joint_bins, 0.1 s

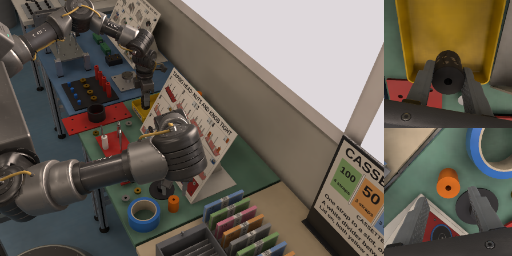R joints 114 27 -126 112 -60 11 111, 492 -223 95, 0 0 -100, -87 50 0, 52. L joints 106 23 -126 77 -64 21 -46, 614 270 76, 0 0 -100, -17 -98 0, 34. Torso joints 697. Camera 105 -903 1064, 40 63 -66, 87 -49 6

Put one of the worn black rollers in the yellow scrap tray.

128 128 128 128 128 128 128 120 124 128 128 127 130 126 128 1 128
